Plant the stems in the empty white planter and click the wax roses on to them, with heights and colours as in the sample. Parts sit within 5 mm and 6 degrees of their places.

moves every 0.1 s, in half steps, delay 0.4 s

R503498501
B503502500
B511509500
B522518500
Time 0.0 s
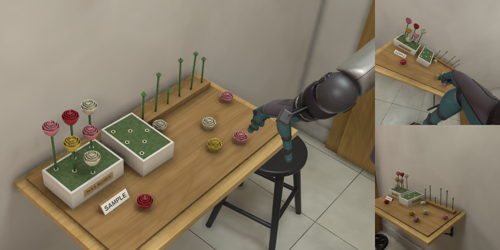C540 R558690469500600500441500581096t515488623i521606624m504606625r487607622l472604602e641583477

B532526500
B539532501
B544537501
B547539501
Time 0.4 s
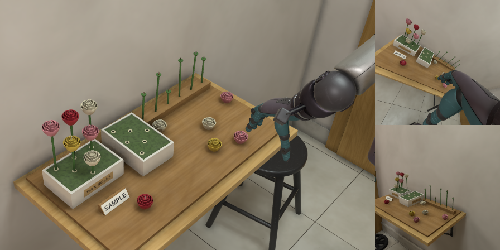C540 R555689470500600500441500581096t515488623i521606624m504606625r487607622l472604602e639583478

B546538500
B543535500
B537530500
B530524501
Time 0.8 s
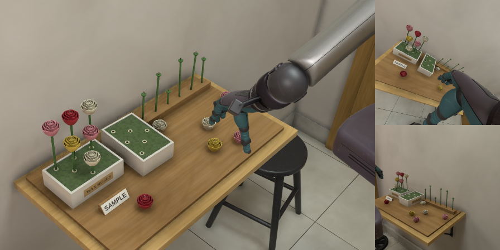C540 R532690475500600500441500580096t515488623i521606624m504606625r487607622l472604602e618584483

B520517500
R506498498 B510508500
hold
hold
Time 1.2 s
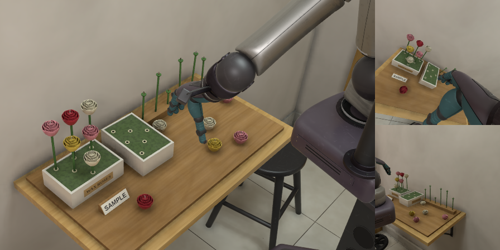C540 R509690481500600500441500580096t515488623i521606624m504606625r487607622l472604602e595583489

hold
hold
hold
hold
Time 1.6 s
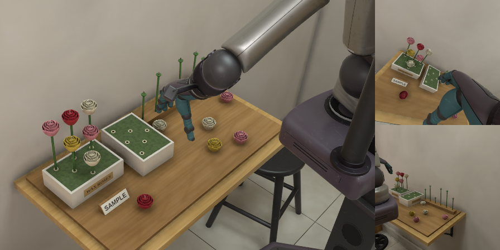C540 R505689482500600500440500580096t515488623i521606624m504606625r487607622l472604602e588583491

hold
hold
Rm500497500
Ri498500500m500480498r500487501l500497502
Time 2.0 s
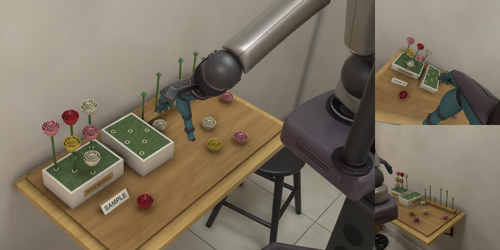C540 R505690482500600500440500580096t515488623i521606624m504606625r487607622l472604602e588584491

Ri496500500m501453483r500460494l502476507
Ri495500500m502445459r502440468l506444494
Rm502463455r503451451l507440465
Ri498500500m501487469r503478455l504465454
Rl501493468
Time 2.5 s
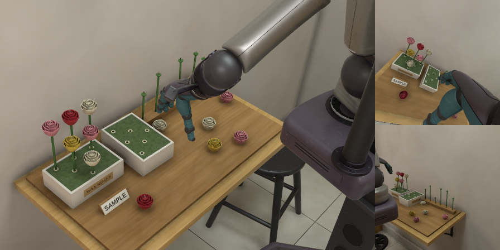C540 R505690482500600500440500580096t515488623i521606624m504599625r487603622l472604603e587584491

Rl500501487
Rt500502501i500498501r500500497l501501495
R504490509t500512501i500489501
R506480521i500488501
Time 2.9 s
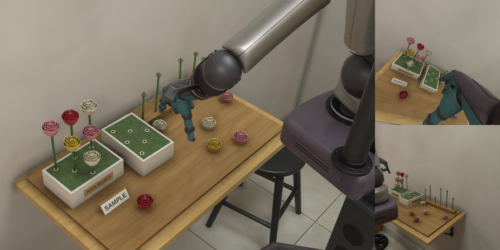C540 R505690482500600500440500580071t515488623i516604624m506544578r490540575l479537574e587584491

R512474553500498500500t500513501i500487500
R519476587500494500500i500488500
R524484617500492500500t500506499i500487500
R525492632500492500500t500509499i500488500
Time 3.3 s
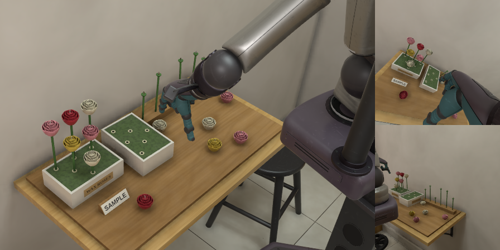C540 R505689482500600500440500580066t515491624i515601625m506544575r490540566l479539560e588583491

R528500639500492500500t500510500i500488500
R529506641500490500500t500510500i500488500
R529510641500490500500t500510500i500495500
R529512641501490502500t500509500i500495500
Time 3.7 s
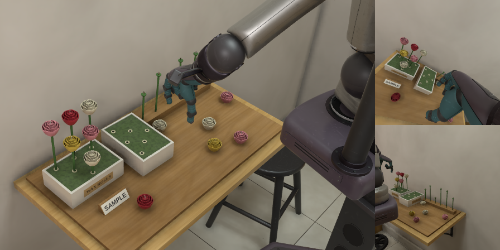C540 R507686493500600500439500579044t515505625i515583625m506544575r490540566l479539560e593581496

R529514641501490502500t500510500
R530516643501488502500t500501499i500495499m500500499l500500499
R530518643500488500500t500501500i499499500m501500500
R529520641500488500500t500502500i500498500
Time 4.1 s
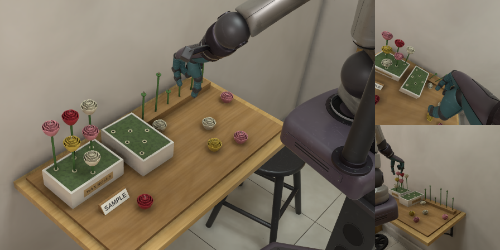C540 R511687515501600500435501576024t515517625i516570625m506544575r490540566l479539560e600579502

R529522641500488500500t500507499i500495499m500500498r500501498l500500498
R529524641503488501500t500501500i500499500m499500500r500501500l500500501
R528524639503488501500t500501500i500502500r500500501l500500501
R529526635503490501500m500500501e479514583
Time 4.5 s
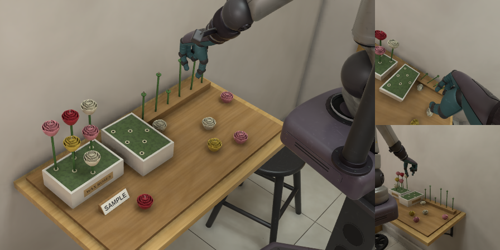C540 R515689538500600499430501571017t515523624i516566625m506544574r490540566l479539559e601579505

R529530635501490502500e490518601
R529534635501490502500e501524618
R529538637501490502500i499500500e515534633
R529542637501490502500e529542641
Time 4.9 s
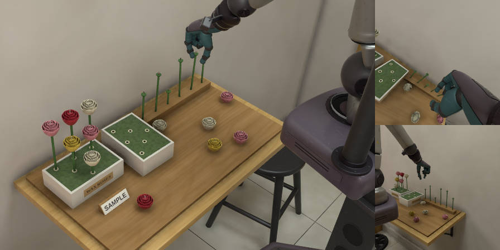C540 R519693559501600499425501567013t515527624i516565625m506544574r490540566l479539559e596580512

R531550636501490502500
R530556632501490502500
R528568622501490502500
R525582608501492502500
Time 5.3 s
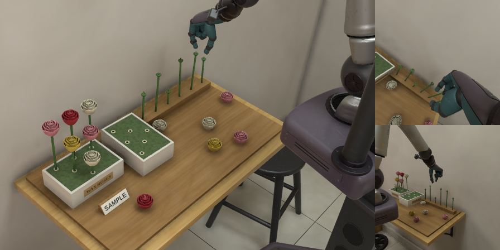C540 R522699580501600499422501562013t515527624i516566625m506544574r490540566l479539560e595583530

R519588583501494502500
R513582551
R507562523
R505536509
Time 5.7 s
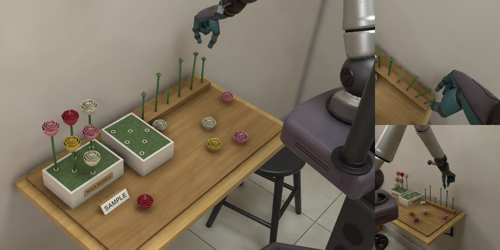C540 R526708601500600499418501558013t515527624i515566625m506544574r490540566l479539560e601593552

hold
hold
hold
hold
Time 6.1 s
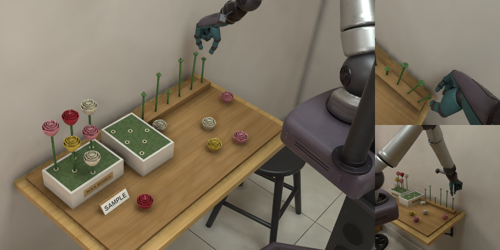C540 R529721612500600499417500555013t515527624i515566625m506544574r490540566l479539560e602603566

hold
hold
hold
hold
hold
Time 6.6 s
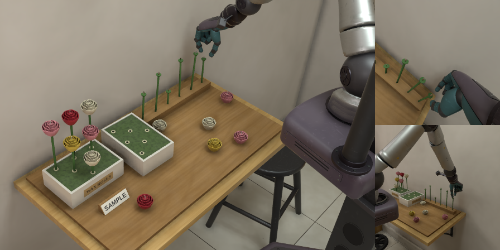C540 R529723612500600500417500555013t515527624i515566625m506544574r490540566l479539560e602605567

hold
R504498499
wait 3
R499506496
R494514496
R494530496
R497542497
R499548496
R501544497
R502530499
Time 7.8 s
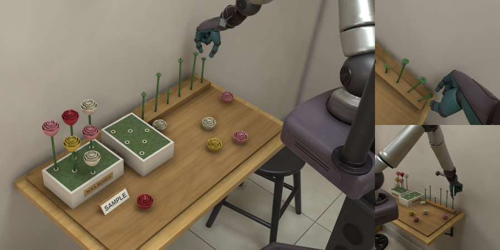C540 R529724612500600500417500555013t515527624i515566625m506544574r490540566l479539560e601605568

hold
hold
Rt500505500i500496500
hold
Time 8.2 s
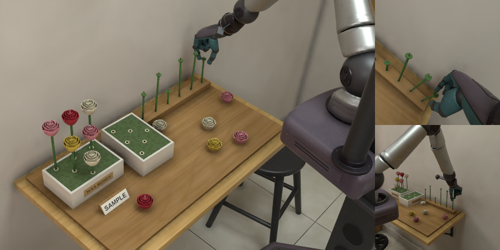C540 R528731612500600499417500555013t515527624i515566625m506544574r490540566l479539560e598609570

Ri501496500
Rt500504500i501496500
Ri500496500
Rt500504500i500496500
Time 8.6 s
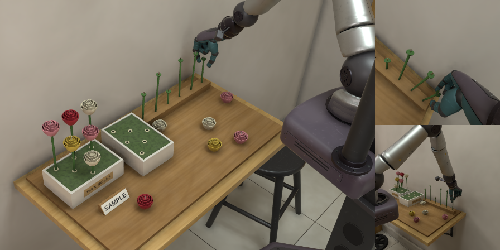C540 R528733612500600500417500555011t515528624i515565625m506544574r490540566l479539560e597610571

Rt499504500i500496500
Rt500504500i501496500
Rt500504500i501496500
Rt500504500i500495500
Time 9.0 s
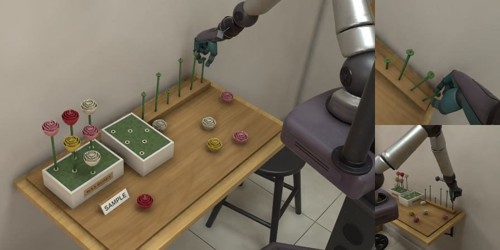C540 R528733612500600500417500555003t515534624i516560625m506544574r490540566l479539560e597610571

Rt500503499i500497499r500500499
Rt501505498i501495498m500500497r500500497l500500497
hold
Rt500507498i501493498m500500497r500500497
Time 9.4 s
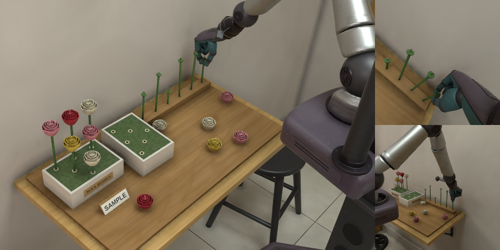C540 R528733612500600500417500555000t515537625i516556626m506544574r490540566l479539560e597610571

Rm500500497r500500497l501501498
hold
Rt501505499i501494498m500500497r499501498l500501498
hold
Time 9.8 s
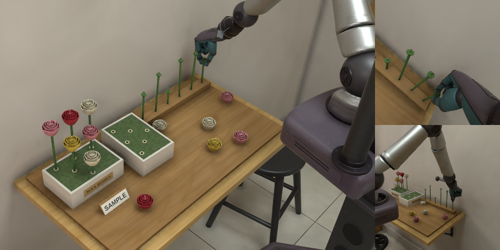C540 R528733612500600500417500555000t515538624i516555626m506544572r491540564l479539557e597610571

Rm500500499
R501496497t501506498
R501480497
R501458497
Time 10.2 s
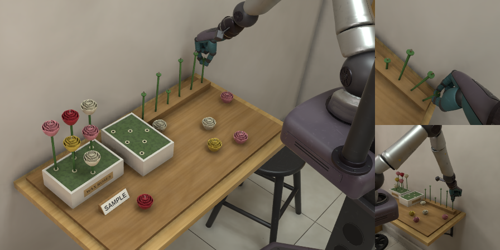C540 R528733612500600500417500555000t515538625i516555626m506544568r490541560l479540555e597610571

R502432499
R502410499
R501386497500498500500
R500368496500496500500
R497356486500494500500
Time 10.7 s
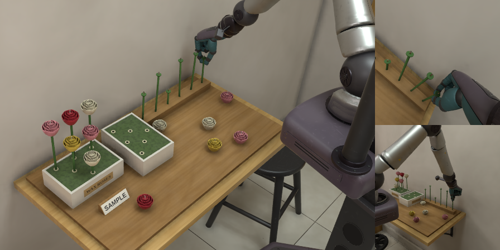C540 R528731612500600500417500555000t515538624i516555626m506544567r490541560l478541554e598609570

R491352478500492500500
R483354462500490500500
R476362443500488500500
R465380421499488498500
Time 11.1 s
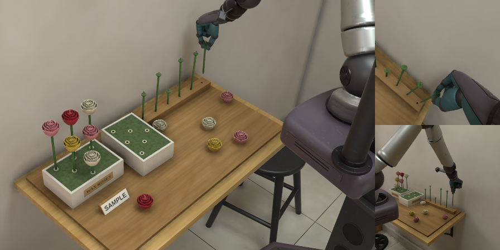C540 R528715612500600500416500555000t515538624i516555626m506544567r490541560l478541554e604600563

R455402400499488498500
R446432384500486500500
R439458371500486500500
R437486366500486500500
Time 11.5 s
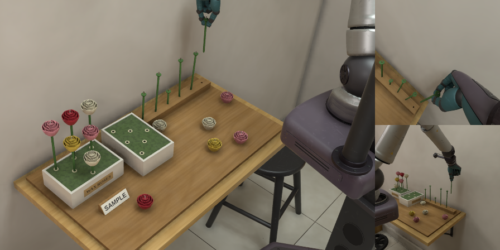C540 R525692607500600500414500551000t515538624i516555626m506544567r490541560l478541554e611591552

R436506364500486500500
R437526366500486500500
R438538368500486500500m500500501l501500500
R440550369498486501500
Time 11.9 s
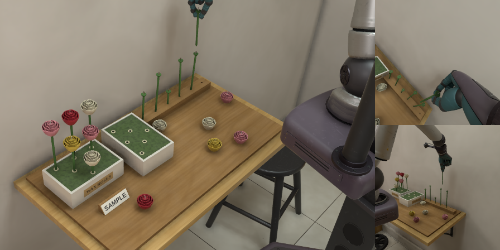C540 R517679590500600500410500544000t515538624i516555626m506544567r490541560l478541554e610585540

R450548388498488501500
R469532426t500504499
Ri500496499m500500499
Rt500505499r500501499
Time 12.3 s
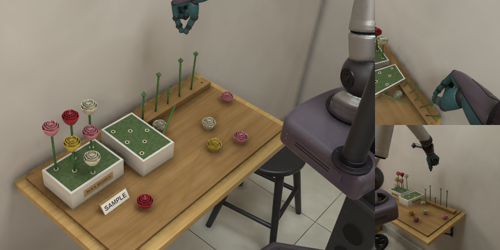C540 R507682569500600500407500538000t515541624i517552625m506544568r490541560l478541554e603583534

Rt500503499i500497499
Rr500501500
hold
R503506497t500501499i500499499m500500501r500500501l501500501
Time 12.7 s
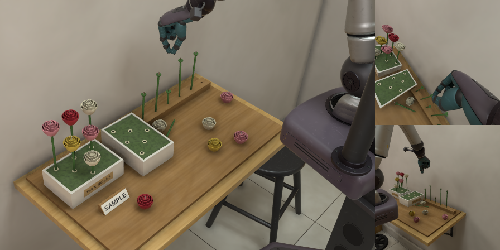C540 R500688555501600500406501533000t515541624i517553625m506544568r490541560l479541554e596584531

R503516492t500496500i499504500m500500502r500500502l500500502
R505548485501502502500t500491501i499509501m500501504
R504580477501504504500t500491501i499509501r500500502l500500502
R504608471501506504500m500500502r500500502
R505620468501506504500m500500502r500500502l500500502
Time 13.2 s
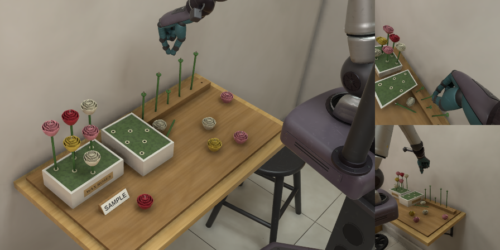C540 R500688555500600500406500533000t515541624i517553625m506544568r490542560l479541555e596584531

R507624467502506506500r500500502
R507628467502506506500m500500501l500499501
R507632467505508507500m500499501r500499501
R505634470505508507500r500499501
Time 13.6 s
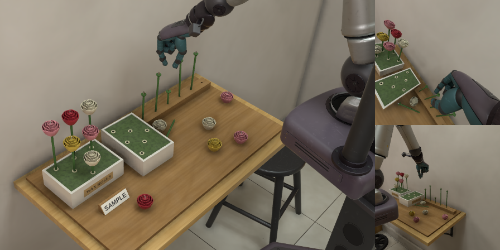C540 R500699552499600500406499534006t515532625i516561626m506545572r490541563l479541557e588585528

R504632473507506506500m500499501l501499501
R506624476506506504500
R505608481r500500501
R506586487
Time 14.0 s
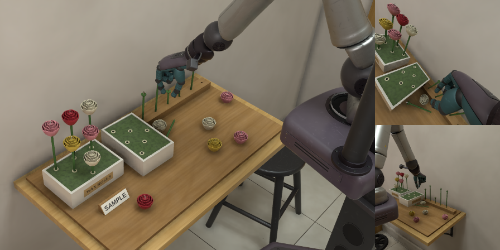C540 R500720546497600500407497538007t515531625i516562626m506544573r490541565l478540559e568593517

R504560494501502502500
hold
hold
hold
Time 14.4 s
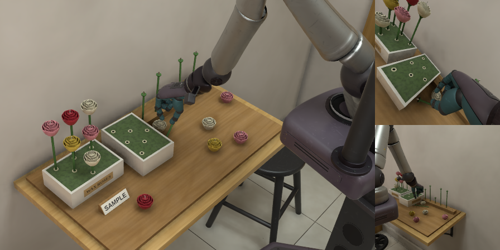C540 R500740542494600502409494541007t515531625i516562626m506544574r490540566l479539560e549608507

hold
hold
hold
hold
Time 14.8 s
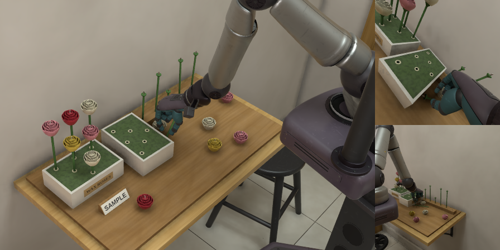C540 R500747542494600503409493541007t515531625i516562626m506544574r490540566l479539560e544615506

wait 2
R503506501
R503514503
R502522506
R502526506
R502526506
R503528503
R503526501
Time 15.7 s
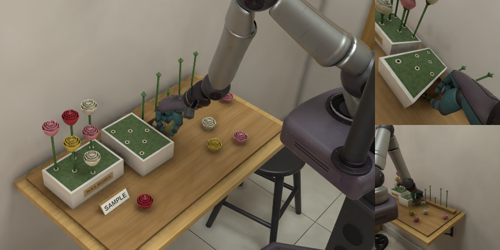C540 R500749542494600503409493541007t515531625i516562626m506544574r490540566l479539560e543616506

R502526499
R502518499
hold
hold
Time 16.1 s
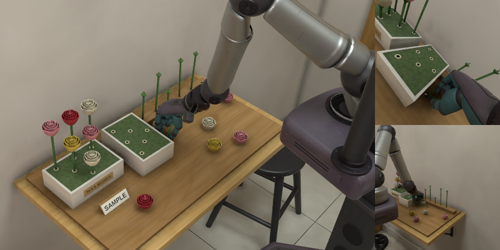C540 R500753543494600503409493541007t515531625i516562626m506544574r490540566l479539560e541620508

Rt500505500i500494500
hold
Rt500506500i501493500
Rt500507499i501493499
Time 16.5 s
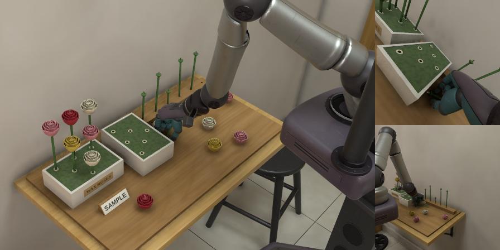C540 R500756543494600503409493541007t515531624i516562626m506544574r490540566l479539560e539623508

Rt500508499i501494499
Rt500508499
R503498501t500505498
R505494502t501509497i501493498m500500497r500500497l500500498
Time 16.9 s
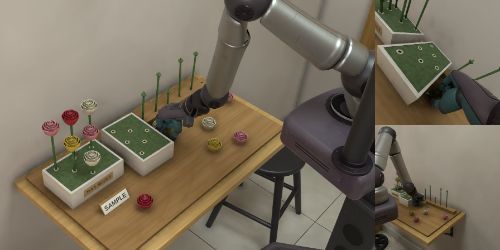C540 R501756543494600503409493541002t515532625i516557626m506543574r490540566l479539560e539623508

R508486503i501493497
R511480502t501508498i501491497m500500497r500500497l501500497e509486495
R511480502m500500497r500500497e509486495
Rm500500497r500500497l501501497
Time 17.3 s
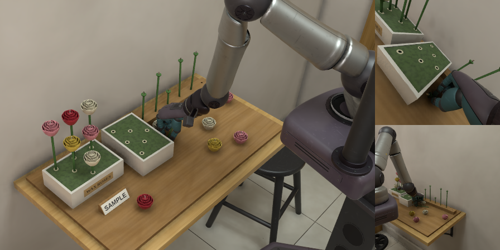C540 R501756542494600503409494541000t515536625i516553626m506543574r490540566l479539560e539623508

hold
Rm500500497r500500497l500500498
Rm500500497l500500498
hold
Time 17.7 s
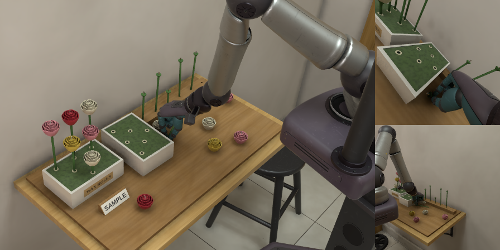C540 R502754543494600503409493541000t515537625i516552626m506544570r490540562l479539557e540621508

R502498499m500501498r500501499l500501499
hold
hold
R514498508r499501499l500501499
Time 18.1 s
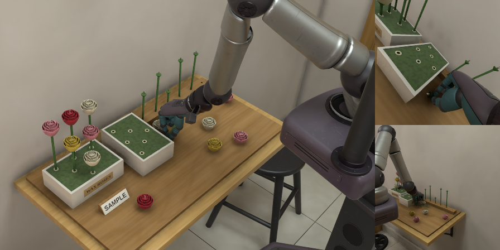C540 R502753543494600503409493541000t515537625i516552626m506544567r490540559l479539554e540620507

R529498514
R547498527
R558500533
R561504536
R558510533
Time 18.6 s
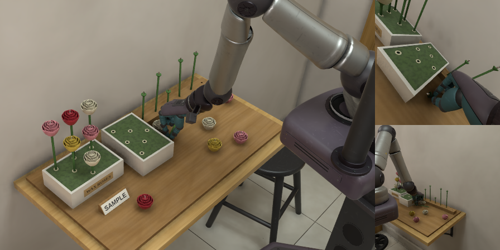C540 R503753544494600503409493541000t515537625i516552626m506545565r490541558l478541552e540620508

R544516524500498500500
R529518514
hold
Rt501506498i501494498
